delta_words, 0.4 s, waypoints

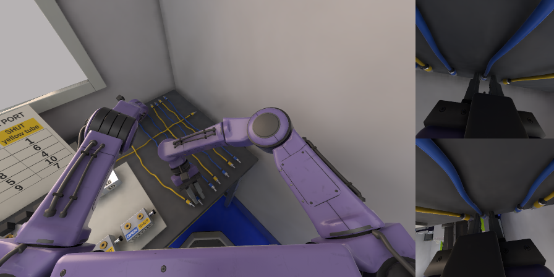R -37 608 172, 44 71 -56, 79 0 62, 20. L -409 608 600, -50 71 50, -71 0 -70, 25. Base. Camera 1486, 0 80 60, 100 0 0

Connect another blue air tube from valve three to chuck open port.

R right 1 down 2 close 16 L down 1 close 24 B500500500
